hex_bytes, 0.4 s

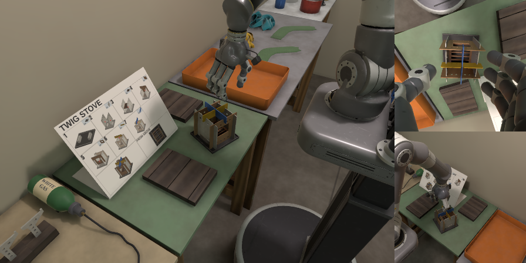R 112 539 812, -4 100 -3, -79 -5 -61, 79, tips 0 -52 176, 30 50 178, 0 50 178, -30 50 178. Base. Camera 810, 0 68 73, 100 1 0

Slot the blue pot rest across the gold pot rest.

done
